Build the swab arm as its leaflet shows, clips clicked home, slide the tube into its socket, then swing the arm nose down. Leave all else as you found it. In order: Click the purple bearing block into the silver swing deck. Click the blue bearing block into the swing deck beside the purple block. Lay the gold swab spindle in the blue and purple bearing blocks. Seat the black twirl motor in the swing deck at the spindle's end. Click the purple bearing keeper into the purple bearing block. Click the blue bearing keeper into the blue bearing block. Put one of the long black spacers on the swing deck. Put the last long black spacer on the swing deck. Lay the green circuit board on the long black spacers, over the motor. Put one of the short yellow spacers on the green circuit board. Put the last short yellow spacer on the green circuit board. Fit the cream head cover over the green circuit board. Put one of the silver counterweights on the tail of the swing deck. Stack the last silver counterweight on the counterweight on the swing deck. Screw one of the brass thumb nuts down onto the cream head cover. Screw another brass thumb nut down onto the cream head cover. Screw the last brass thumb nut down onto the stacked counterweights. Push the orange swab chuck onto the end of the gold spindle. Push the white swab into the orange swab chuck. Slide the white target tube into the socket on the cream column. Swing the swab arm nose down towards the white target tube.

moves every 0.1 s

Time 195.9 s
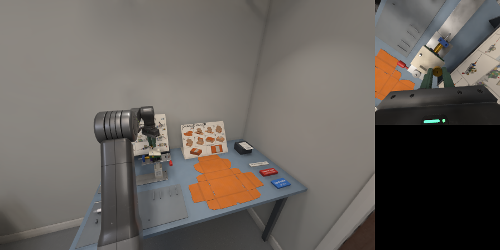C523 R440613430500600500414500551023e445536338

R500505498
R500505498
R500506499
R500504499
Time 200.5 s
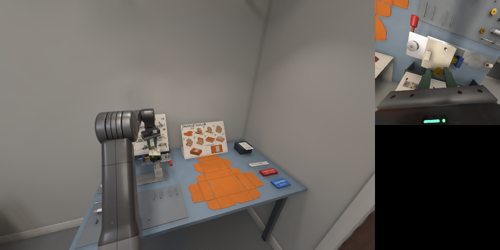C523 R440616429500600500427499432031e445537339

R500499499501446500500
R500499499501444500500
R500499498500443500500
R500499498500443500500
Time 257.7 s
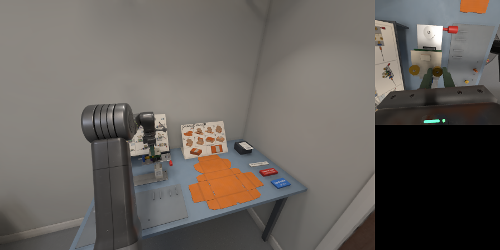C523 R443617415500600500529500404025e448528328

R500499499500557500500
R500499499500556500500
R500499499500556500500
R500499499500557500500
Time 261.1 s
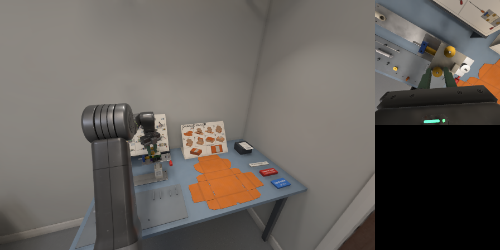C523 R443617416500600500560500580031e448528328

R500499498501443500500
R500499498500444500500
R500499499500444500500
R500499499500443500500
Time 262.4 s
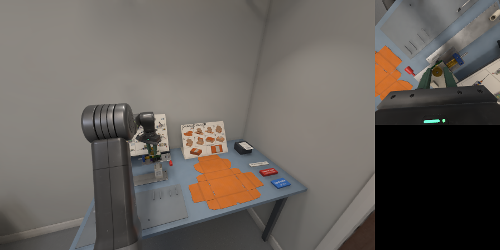C523 R443617416500600500406500534031e448528328

hold
hold
hold
hold
hold
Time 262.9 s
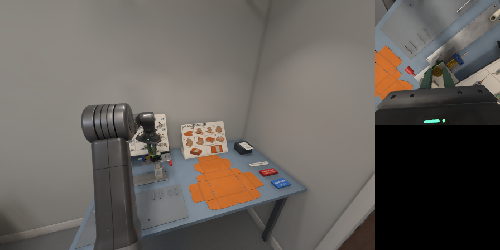C523 R443617415500600500406500533025e448528328

R500499499501513500500
R500499499501535500500
R500499499500550500500
R500499499500555500500
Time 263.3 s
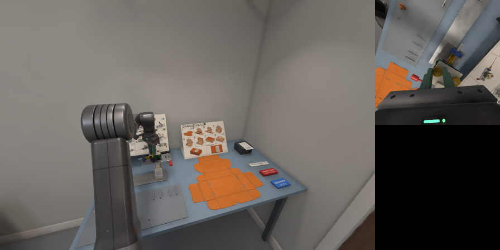C523 R443617415500600500428500570025e448528328

R500499499500557500500
R500499499500557500500
R500499499500557500500
R500499499500556500500
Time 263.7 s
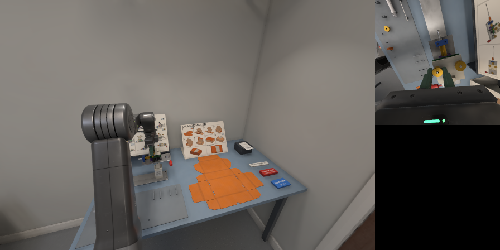C523 R443617415500600500504500600025e448528328

R500499499500556500500
R500499499500557500500
R500499499500557500500
R500499499500557500500
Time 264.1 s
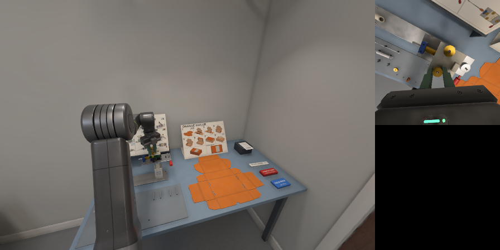C523 R443617415500600500577500564025e448528328

R500499499500556500500
R500499499500556500500
R500499499500557500500
R500499499500557500500
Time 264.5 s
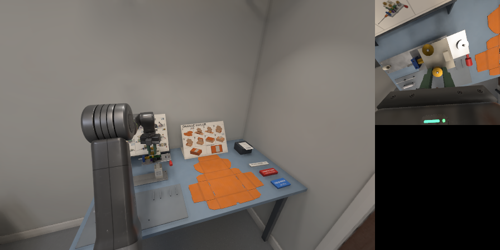C523 R443617415500600500599500487025e448528328

R500499499500557500500
R500499499501556500500
R500499499501556500500
R500499499500557500500
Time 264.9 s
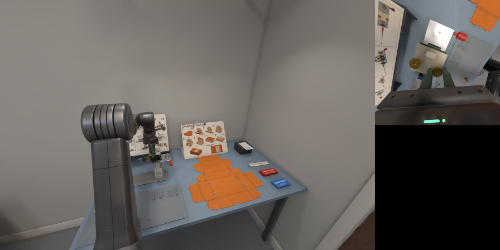C523 R443617415500600500557500418024e448528328

R500499499500557500500
R500499499500557500500
R500499499500556500500
R500499499500556500500
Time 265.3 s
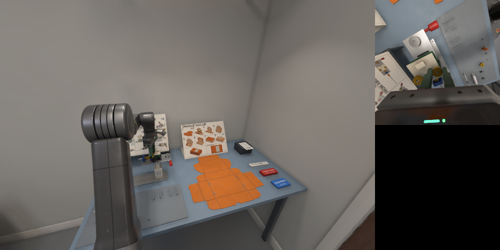C523 R443617415500600500477500403024e448528328

R500499499500557500500
R500499499500557500500
R500499499500544500500
R500499499500522500500
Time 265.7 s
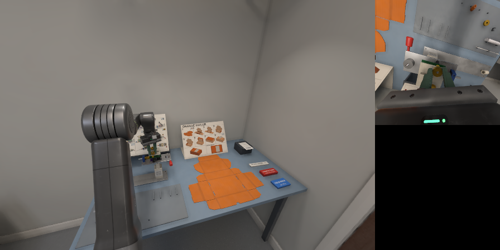C523 R443617415500600500416500446024e448528328

hold
hold
R500499499500500500510
R500499499500500500507
hold
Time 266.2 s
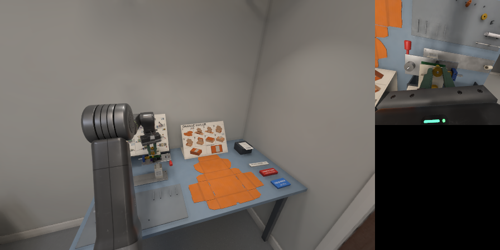C523 R443617415500600500413500451024e448528328

hold
hold
hold
R500499498500496500500
R500499498500477500500
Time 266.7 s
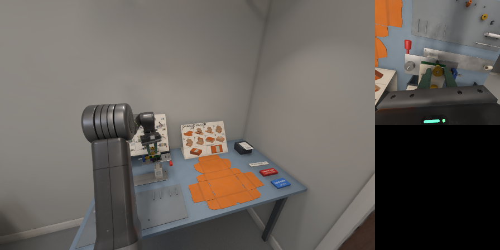C523 R443617416500600500414500449031e448528328

R500499498501456500500
R500499499501445500500
R500499499500443500500
R500499499500444500500
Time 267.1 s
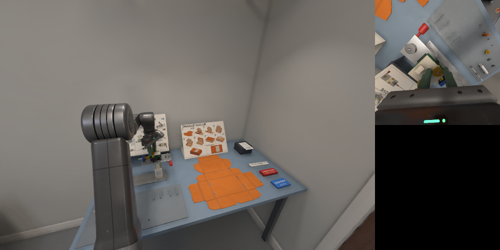C523 R443617416500600500470500405031e448528328

R500499498500444500500
R500499498500443500500
R500499499500443500500
R500499499500444500500
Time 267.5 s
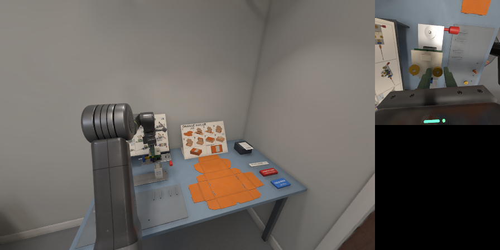C523 R443617416500600500550500414031e448528328

R500499498500444500500
R500499498500443500500
R500499499500443500500
R500499499500444500500
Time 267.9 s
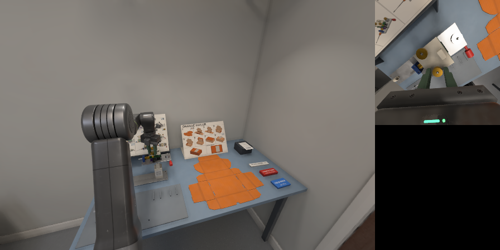C523 R443617416500600500598500479031e448528328

R500499499500444500500
R500499498500443500500
R500499498500443500500
R500499498501444500500
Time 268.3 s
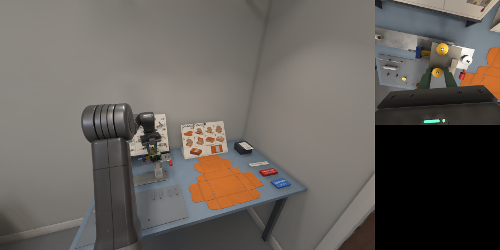C523 R443617415500600500581500559031e448528328

R500499499501444500500
R500499499500443500500
R500499499500443500500
R500499499500444500500
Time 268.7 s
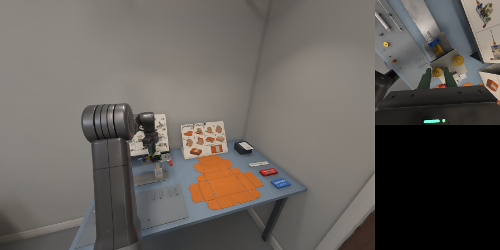C523 R443617415500600500511500599031e448528328

R500499498500444500500
R500499498501443500500
R500499498501443500500
R500499499500444500500
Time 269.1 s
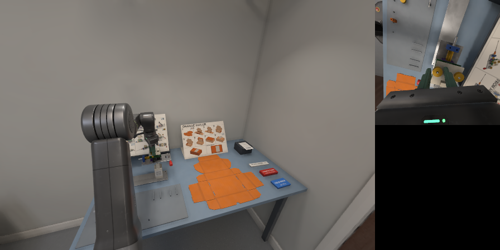C523 R443617415500600500434500575031e448528328

R500499499500447500500
R500499499500466500500
hold
hold
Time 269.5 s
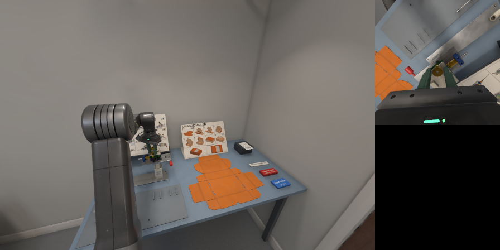C523 R443617415500600500406500533031e448528328

hold
R500499499500500500469
hold
hold
hold
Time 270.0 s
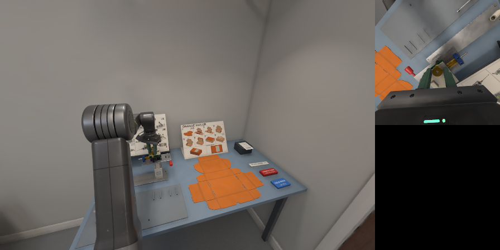C523 R443617416500600499406500533024e448528328

R500499498
hold
R500499498501512500500
R500499498501532500500
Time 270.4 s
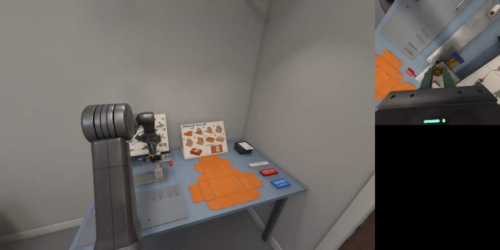C523 R443617415500600500411500545023e448528328

R500499498500547500500
R500499498500552500500
R500499498500552500500
R500499499500552500500
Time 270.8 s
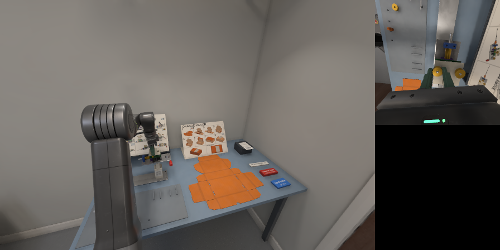C523 R443617415500600500466500594023e448528328

R499499499500553500500
R499499499500553501500
R499499499500553501500
R499499499500552500500
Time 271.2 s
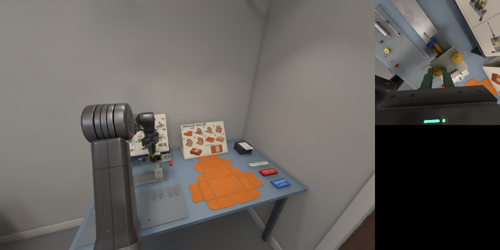C523 R443617415500600500542500591023e448528328

R500499499500552500500
R500499499500553500500
R500499500500553501500
R500499500500552501500
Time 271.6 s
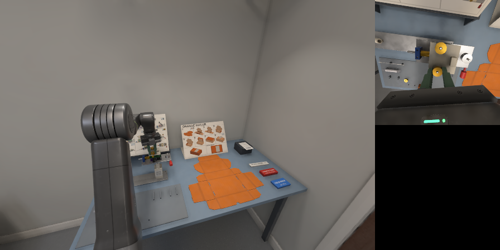C523 R443617415500600500593500536023e448528328

R500499500500552500500
R500499500500553500500
R500500500500553500500
R500500500500553500500
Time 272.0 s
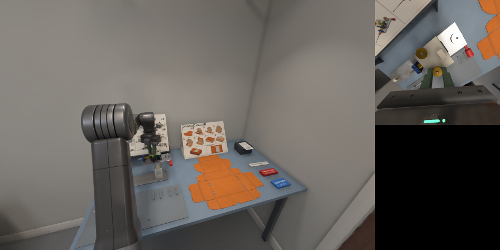C523 R443617415500600500592500460023e448528328

R500500500500552500500
R500499500500552500500
R501499500500553500500
R501500500500553500500
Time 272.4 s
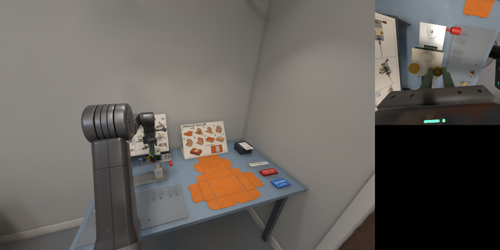C523 R443617415499600500538500407023e448528328

R501500499500553500500
R501499499500553499500
R501499499500553499500
R501500499500553500500
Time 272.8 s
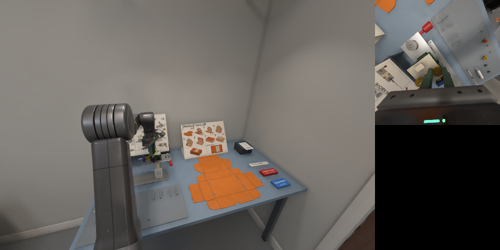C523 R443617415500600500463500407023e448528328

R500499499500496500500
hold
hold
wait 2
R500499499500498500517
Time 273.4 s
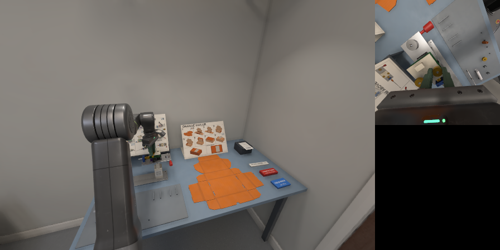C523 R443617415500600499474499403023e448528328

hold
hold
hold
R500499498
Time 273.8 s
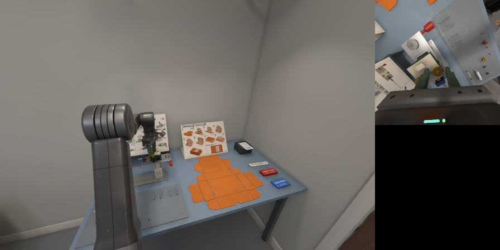C523 R443617415500600499475499403040e448528328

R500493498
R500486497
R496483490501493500500
R491485480501484500500
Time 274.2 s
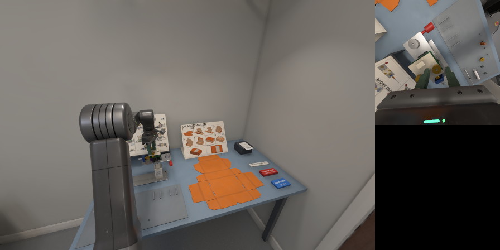C523 R442613414500600500479500402040e448527325

R486495471500476500500
R484505467500470500500
R483513466500467500500
R484516466500466500500
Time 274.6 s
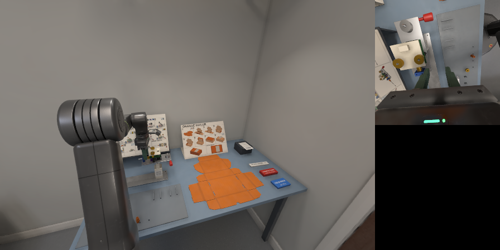C523 R436614401500600500521500402040e447522316

R485518467500466500500
R485519467500467500500
R485520468500467500500
R485521469500467500500
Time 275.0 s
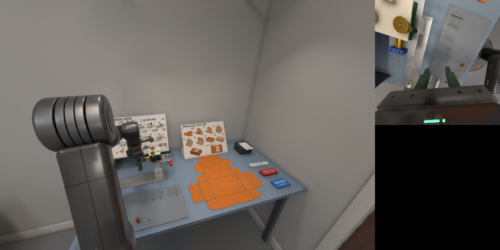C523 R429623388500600500565500424040e446519308

R486522470500467500500
R486523470500467500500
R486524470499467500500
R486524471499466500500
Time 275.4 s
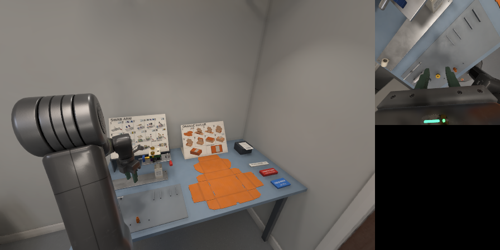C523 R423633376500600500593500464040e444518304

R487524472500466500500
R487525472500467501500
R487526472500467501500
R488528473500467500500
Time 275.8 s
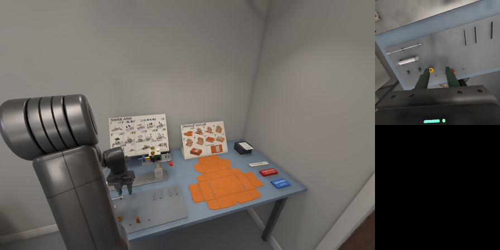C523 R417644364500600500599500513040e440519303

R488529475500467500500
R489529477500467500500
R490529480500470500500
R492528483500474500500
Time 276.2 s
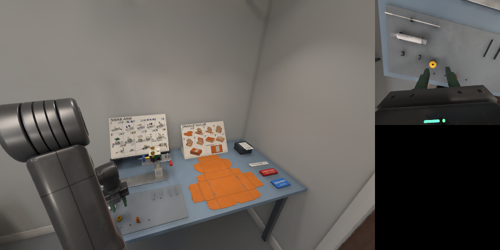C523 R412657354500600501582499557040e433522306

R495523489500482500500
R498517494500491501500
R500509498500497501500
hold
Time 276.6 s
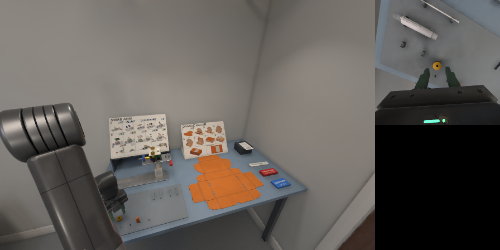C523 R411665351500600500571500571040e427525310

R501499499500500500500
R500499499
hold
hold
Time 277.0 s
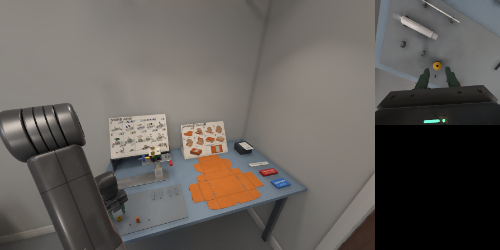C523 R411665351500600500571500571040e427525310

hold
hold
hold
R501500500
R502500501
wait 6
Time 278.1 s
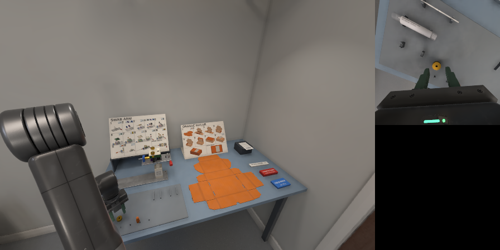C523 R411665351500600500571500571040e427525310

R498506500
R496512500500501500500
R497514500
R499513500
